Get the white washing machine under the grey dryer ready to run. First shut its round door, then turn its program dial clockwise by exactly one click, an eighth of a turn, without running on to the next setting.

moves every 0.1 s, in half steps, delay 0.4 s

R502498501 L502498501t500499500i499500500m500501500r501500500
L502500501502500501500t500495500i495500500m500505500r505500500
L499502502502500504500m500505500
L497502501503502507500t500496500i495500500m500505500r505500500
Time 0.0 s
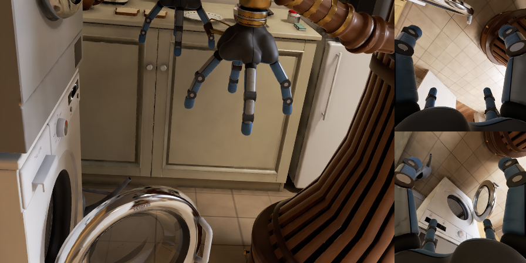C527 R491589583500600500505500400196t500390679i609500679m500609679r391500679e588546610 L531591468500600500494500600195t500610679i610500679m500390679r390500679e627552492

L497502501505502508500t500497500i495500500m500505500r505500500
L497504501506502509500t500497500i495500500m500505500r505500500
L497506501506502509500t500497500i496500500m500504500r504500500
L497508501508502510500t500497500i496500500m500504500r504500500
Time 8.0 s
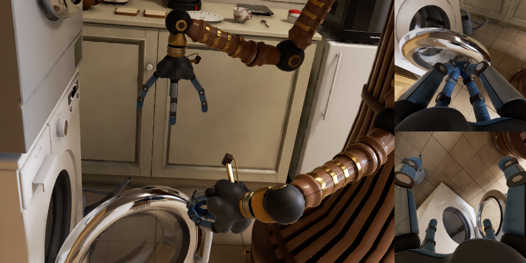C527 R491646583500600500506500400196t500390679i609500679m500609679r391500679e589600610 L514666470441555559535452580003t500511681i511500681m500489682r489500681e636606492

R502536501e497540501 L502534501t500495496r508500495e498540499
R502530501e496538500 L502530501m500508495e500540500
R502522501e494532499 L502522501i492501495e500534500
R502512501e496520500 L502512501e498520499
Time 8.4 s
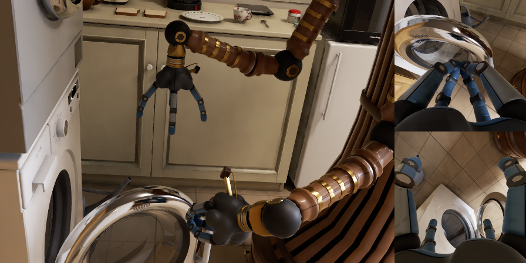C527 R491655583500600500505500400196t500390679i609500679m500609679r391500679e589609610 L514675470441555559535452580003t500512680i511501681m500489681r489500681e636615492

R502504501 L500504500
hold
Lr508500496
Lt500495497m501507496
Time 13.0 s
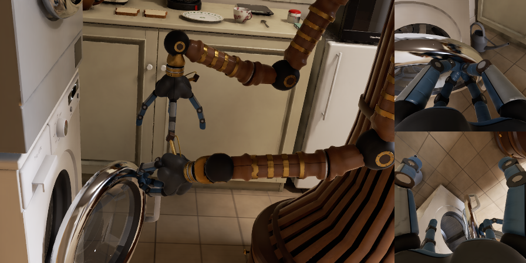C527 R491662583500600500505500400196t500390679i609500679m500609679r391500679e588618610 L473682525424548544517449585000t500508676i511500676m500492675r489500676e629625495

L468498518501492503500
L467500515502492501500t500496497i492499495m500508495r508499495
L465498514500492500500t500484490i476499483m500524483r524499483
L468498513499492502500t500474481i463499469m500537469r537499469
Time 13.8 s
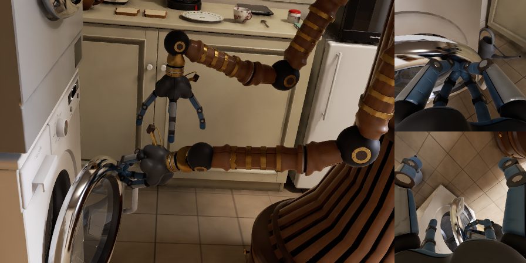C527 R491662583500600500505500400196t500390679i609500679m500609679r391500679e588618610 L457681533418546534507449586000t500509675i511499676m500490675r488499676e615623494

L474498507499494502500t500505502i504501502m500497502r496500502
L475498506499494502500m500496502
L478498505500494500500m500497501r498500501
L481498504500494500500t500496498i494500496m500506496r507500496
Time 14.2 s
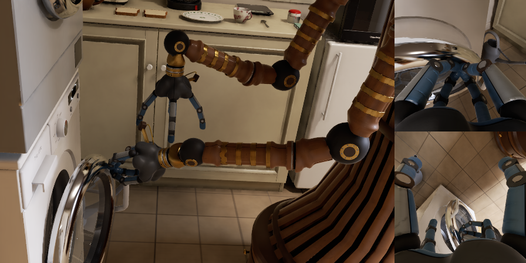C527 R491662583500600500505500400196t500390679i609500679m500609679r391500679e588618610 L450681535416545530503448586000t500508675i511499675m500490675r489499675e609622495

L481498504500494500500t500483489i476500483m500524483r524500483
L482496506499494502500t500473481i463500469m500536469r537500469
L486498503t500480486i470500477m500529477r529500477
L487498501500496500500t500487491i479501485m500520485r521500485
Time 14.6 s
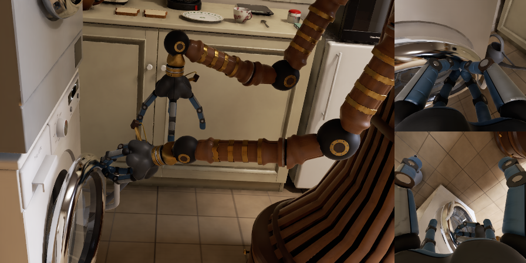C527 R491662583500600500505500400196t500390679i609500679m500609679r391500679e588618610 L444681537414544526499448586006t500513676i515500677m500487677r485499677e603621497

Lt500493495i487501492m500512492r513501492
L499498502t500499499i495500498m500504498r504501498
Lt500504502i504500502m501495502r495501502
Lt500504502i504499502m500495502r496501502
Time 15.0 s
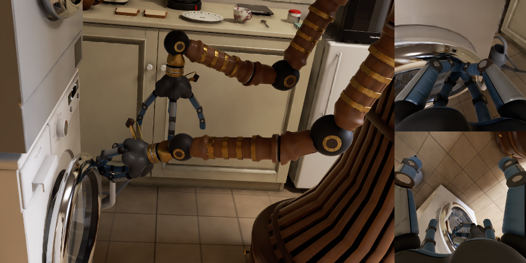C527 R491662583500600500505500400196t500390679i609500679m500609679r391500679e588618610 L440681538413544522496449586000t500508674i510499674m500491674r489499674e599619499

hold
Lt500496498i493500497m500507497r507501497
Lt500483490i476500484m500525484r525500484
Lt500473481i462500470m500538470r538500469
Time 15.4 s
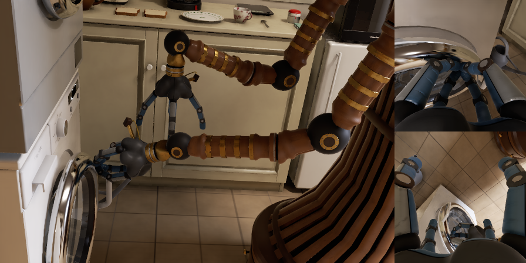C527 R491662583500600500505500400196t500390679i609500679m500609679r391500679e588618610 L439681538413544521495449586002t500511676i512500676m500489675r487500676e598619500

Lt500477483i467500473m500532474r533500473
Lt500483488i475500481m500524482r525500481
Lt500489492i483501488m500516489r517499488
Lt500495496i491501494m499508495r509499494
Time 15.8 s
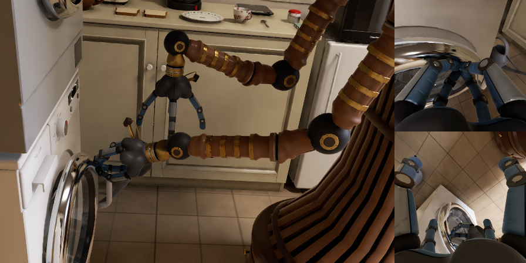C527 R491662583500600500505500400196t500390679i609500679m500609679r391500679e588618610 L439681538413544521495449586001t500510675i511500675m500490674r488501675e598619500

Lt500501500i500501500m499500500r500499500
Lt500504501i504500502m499495502r496499502
Lt500503501
hold
Lt500492497i490500495m500510495r511500494
Lt500481488i473500481m501527482r528500481
Lt500472480i462500468m500538469r539500468
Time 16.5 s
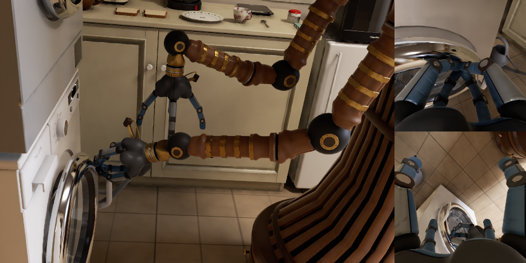C527 R491662583500600500505500400196t500390679i609500679m500609679r391500679e588618610 L439681538413544521495449586003t500512676i513500676m499489675r486500676e598619500

Lt500480485i470500476m500529477r530500476
Lt500486490i479500484m500521485r522500484
Lt500492495i487499492m501513492r514500491
Lt500498498i495499497m501505497r506500496
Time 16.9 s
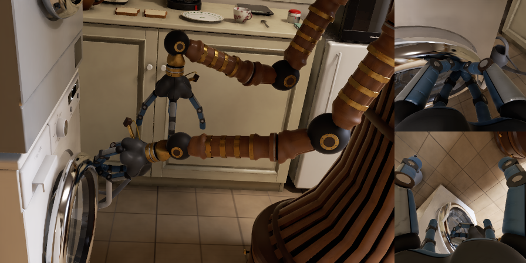C527 R491662583500600500505500400196t500390679i609500679m500609679r391500679e588618610 L439681538413544521495449586000t500510675i511500675m499490674r488500675e598619500

Lt500504502i504499502m502496502r497499502
Lt500504501i504500502m501495502r496499502
Lt500503501
Lt500497499i496500498m501504498r505500498
Lt500484491i478500485m500522485r523500485
Lt500474482i464500471m500536471r537500470
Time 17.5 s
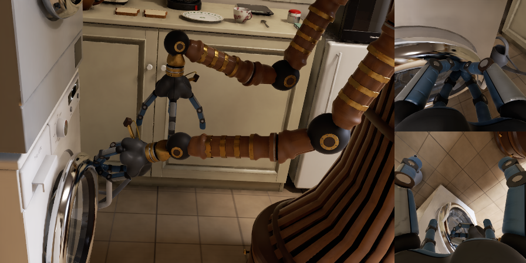C527 R491662583500600500505500400196t500390679i609500679m500609679r391500679e588618610 L439681538413544521495449586004t500512676i513499676m500489675r487500676e598619500

Lt500476482m500534472r535500471
Lt500483488i474500481m500526481r527500480
Lt500489492i482501487m499518488r519500487
Lt500495496i490501493m499510494r510501493
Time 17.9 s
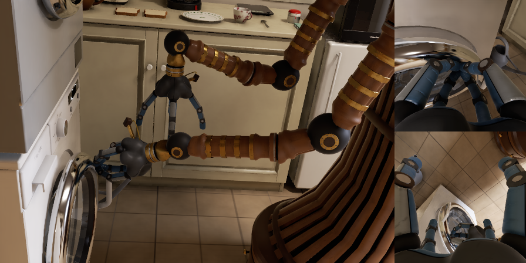C527 R491662583500600500505500400196t500390679i609500679m500609679r391500679e588618610 L439681538413544521495449586000t500509675i511500675m500490674r489500675e598619500

Lt500501500i498501499m499501499r502501499
Lt500504502i504501503m500495503r496501502
Li504500502
hold
Lt500496498i495500497m500505497r506500497
Lt500484490i477500485m500523485r523500485
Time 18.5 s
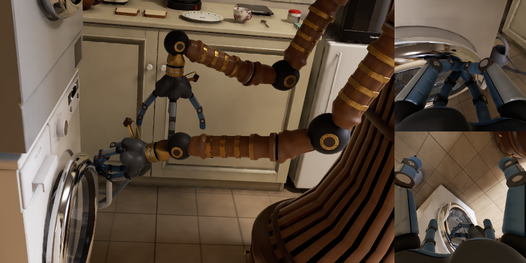C527 R491662583500600500505500400196t500390679i609500679m500609679r391500679e588618610 L439681538413544521495449586002t500511675i512500675m500490674r488500676e598619500

Lt500474481i463500471m500536471r536500471
Lt500479485i469500477m500530477r530500476
Lt500485490i478499485m500521485r522500484
Lt500492494i486499491m501513491r514499491
Lt500497498i494499497m501505497r505499497
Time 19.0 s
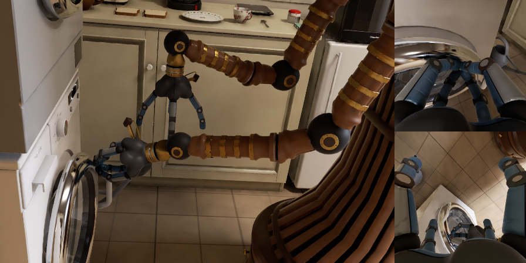C527 R491662583500600500505500400196t500390679i609500679m500609679r391500679e588618610 L439681538413544521495449586001t500511675i512500675m500490674r489500675e598619500

Lt500503501i503498502m501496502r497499502
Lt500504501i504499502m501496502r496499502
Lt500503501
Lt500500501r499499501
Lt500487493i482500489m500517489r518500489
Lt500476485i467500475m500533476r534500475
Lt500473480i462500468m500537469r538500468
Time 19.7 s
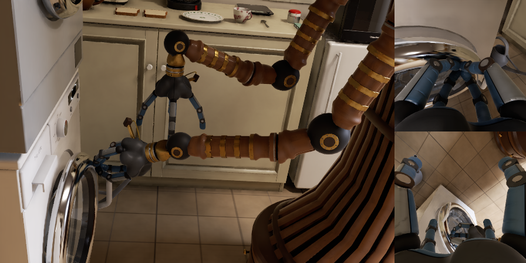C527 R491662583500600500505500400196t500390679i609500679m500609679r391500679e588618610 L439681538413544521495449586006t500513676i513500676m500487676r487500676e598619500

Lt500480486i471500477m500529478r530500477
Lt500486491i478500484m499521485r522501484
Lt500492495i486501491m499513492r514501491
Lt500498498i495501496m498505497r505502496
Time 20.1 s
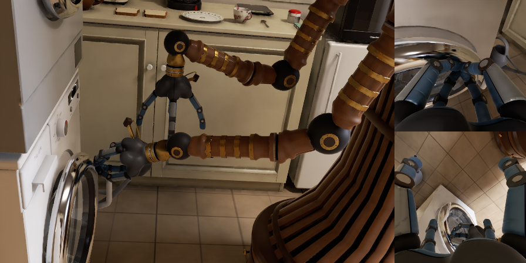C527 R491662583500600500505500400196t500390679i609500679m500609679r391500679e588618610 L439681538413544521495449586000t500509675i511500675m501490674r490499675e598619500

Lt500504501i503501501m499496502r497502501
Lt500504501i504501501m499495502r496502501
Li503500502
Lt500499500i499500500m500501500r501501500
Lt500486492i481500488m500520488r519500488
Lt500475484i466500474m500534474r534500474
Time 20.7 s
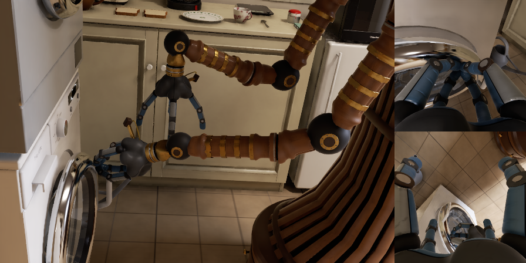C527 R491662583500600500505500400196t500390679i609500679m500609679r391500679e588618610 L439681538413544521495449586002t500511676i513501675m500490675r488500676e598619500

Lt500474481i464500470m500536471r537500470
L500498500t500481486i472500479m500527479r528500478
L497498501t500487491i480500486m501519487r520499486
L494498501t500493495i488499493m501511493r512499492
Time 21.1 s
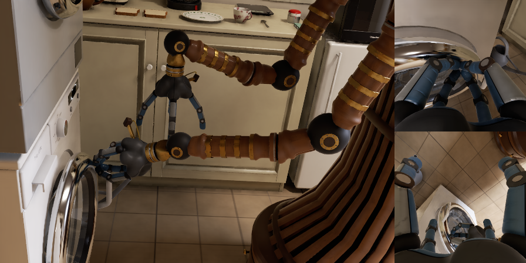C527 R491662583500600500505500400196t500390679i609500679m500609679r391500679e588618610 L439681538413544521495449586002t500511676i512501675m500490675r488501675e598619500

L492498502t500499499i497499498m502502498r504499498
L487498501t500504502i505498503m501495503r496498503
L486498500i504499502m501495502r496498502
L487498501t500503501
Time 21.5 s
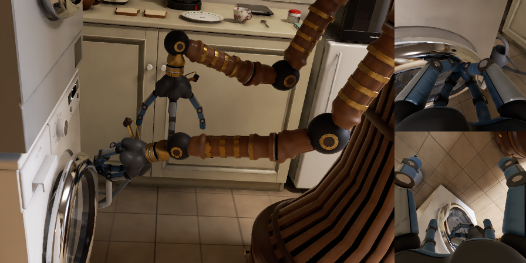C527 R491662583500600500505500400196t500390679i609500679m500609679r391500679e588618610 L439681538413544521495449586000t500509675i511501674m500492674r489501674e598619500

L487498501t500496497i493500496m500507496r507500496
L486496500t500483490i475500484m500524484r525500484
L486496500t500473481i463500470m500537470r538500470
L487500501t500477484i467500473m500533473r534500473
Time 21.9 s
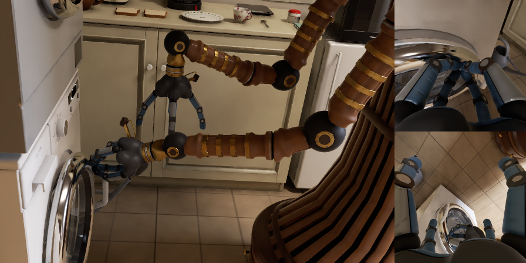C527 R491662583500600500505500400196t500390679i609500679m500609679r391500679e588618610 L436681538413544521495448586006t500513676i515500677m500488676r486500677e594618501

L487498501t500484489i475500481m499525481r526501481
L490496501t500490493i483500488m499517488r518501488
L488496500t500495497i492501495m499509494r510501494
L486496500t500501500i500501500m499500499r501502499
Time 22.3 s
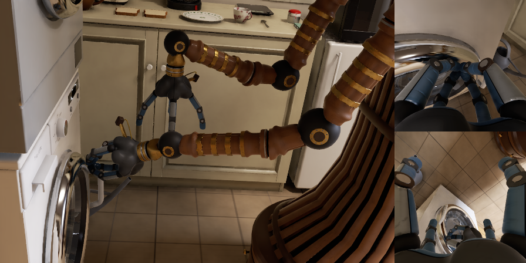C527 R491662583500600500505500400196t500390679i609500679m500609679r391500679e588618610 L433681538413544521495449586000t500509674i511500675m500491674r490499675e591616501

Lt500505502i506500503m499495502r496502502
Lm499496502
Lt500492495i491500494m500514492r514501491
Lt500480487i475500482m500531478r531500477
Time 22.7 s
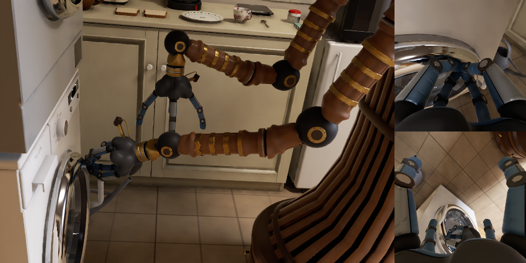C527 R492661583500600500505500400196t500390679i609500679m500609679r391500679e588618610 L432682538413544521495449586000t500510675i510500674m500491674r489500675e589616502

Lt500474482i467500473m501539469r538500468
L486496500t500475483r537500470
L483498501t500475483i467501474
L479498499
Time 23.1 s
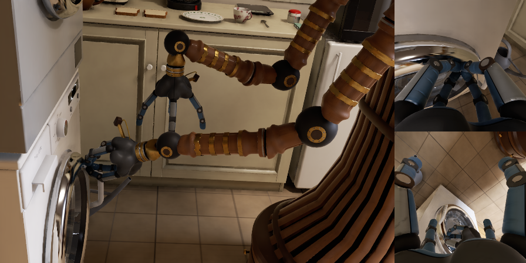C527 R491661583500600500505500400196t500390679i609500679m500609679r391500679e588618610 L432682538413544521495449586004t500511675i509500673m498487675r487501676e589616502

L477498500m502538470r537500470
L475498499t500476483i466502473m502538469
L472498499
R500500500 Li466502472
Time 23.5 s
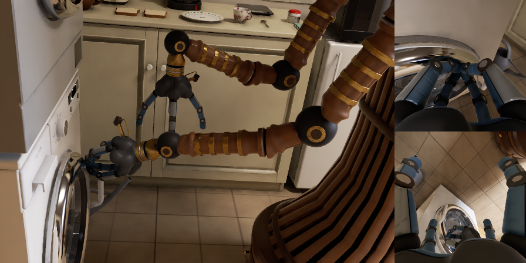C527 R492661583500600500505500400196t500390679i609500679m500609679r391500679e588618610 L431681539412543521495449586000t500508674i508498673m498490675r490500675e589615502

Lm502539468r538500468
Lt500475483i465502472
L473498497
L478498498
L482498498
L489496498
L496494495
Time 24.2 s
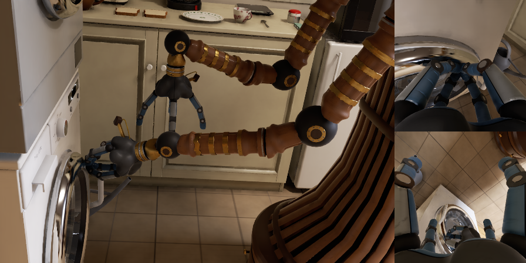C527 R492661583500600500505500400196t500390679i609500679m500609679r391500679e588618610 L431681539413544521496449586000t500508674i508498673m498489676r490500676e588615502

L505490496502498501500t500475481m502540467
L513486494501498503500i465502470
L523484493501498503500t500480484i470502475m502534472r533500473
L528484489502496504500t500503496i496502493m502507491r507500491
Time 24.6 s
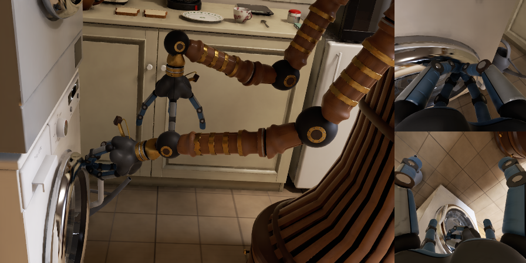C527 R491662583500600500505500400196t500390679i609500679m500609679r391500679e588618610 L432681539413544522495449586000t500507675i508497674m498489676r490499676e589616502

L528482489502496504500t500530503i529502503m502474501r474500502
L526480488501496506500t500535504i538501505m502465503r464499503
L523478486503496507500t500528504i537500506m501464505r464499505
L520476484505496508500t500517501m500478503
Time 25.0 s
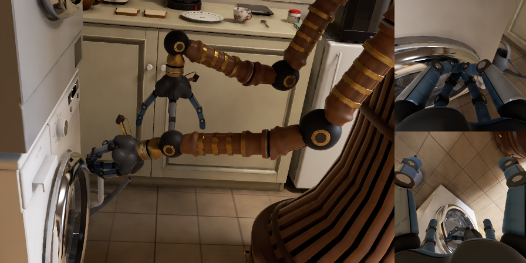C527 R491662583500600500505500400196t500390679i609500679m500609679r391500679e588618610 L434679537412543521495448585000t500508676i508498675m498490676r490500676e593617501

R500498500 L517470480504494509500
L520468479504494509500
L518464478505492510500
L514462474504492512500
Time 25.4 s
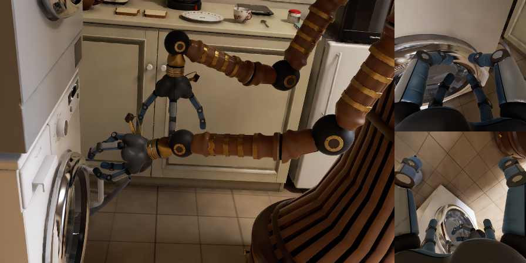C527 R492662583500600500505500400196t500390679i609500679m500609679r391500679e588618610 L440675535410539519494446584060t500541679i540500678m500461678r460500678e602620501

L511462474504492512500
L508460472506490513500
L508458472506490513500
L505458470506492513500
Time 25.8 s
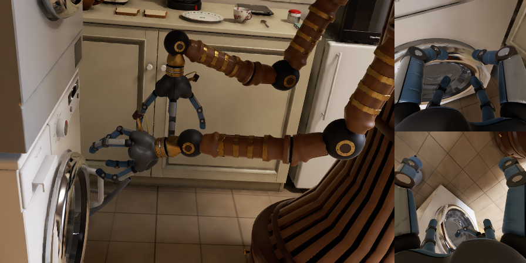C527 R491661583500600500505500400196t500390679i609500679m500609679r391500679e588618610 L443668530407533516494443582077t500548679i548500679m500452679r451500679e609622500

L501464472505492510500
L498472480504494509500
L500480486503496507500
L500480486501496506500
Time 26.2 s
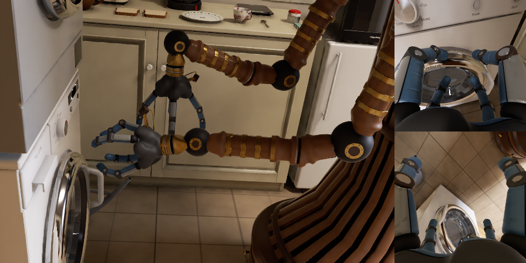C527 R491662583500600500505500400196t500390679i609500679m500609679r391500679e588618610 L445659524404524511494439579077t500549679i548500679m500452679r451500679e614623499

L499480487501496506500
L497482489501496506500
L497482489504496505500e497500520
L499484490504496505500e499498525
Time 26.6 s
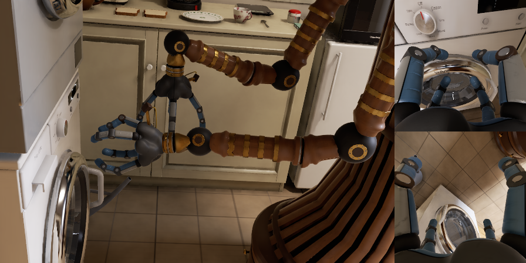C527 R491661583500600500505500400196t500390679i609500679m500609679r391500679e588618610 L445653519402518507494436577077t500549679i548500679m500452679r451500679e616623499

L499482490501496506500e497498527
L499482487501496506500e497498527
L495480485503494507500
L489474479505494508500
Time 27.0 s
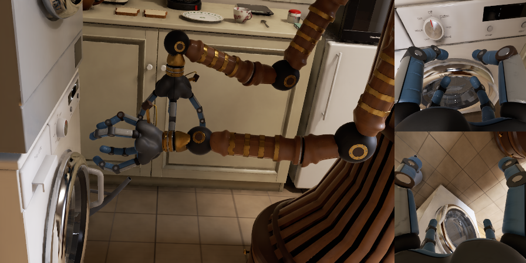C527 R491662583500600500505500400196t500390679i609500679m500609679r391500679e588618610 L444649517401514505494435576077t500549679i548500679m500452679r451500679e616623500

L488474478505494508500
L486474477504492509500
L485476483503494507500
L483478485503494507500
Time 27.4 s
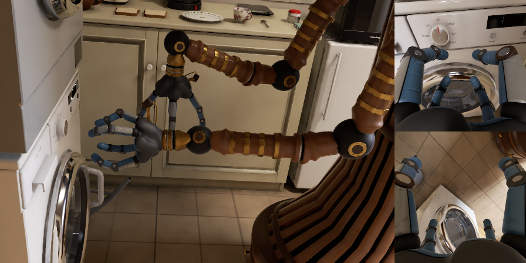C527 R491662583500600500505500400196t500390679i609500679m500609679r391500679e588618610 L443646514401510502495434575077t500549679i548500679m500452679r451500679e616623505

L483480482503494507500
L482484491e477492514
L481486488501498503500e475494503
L485488490502498504500e475494506
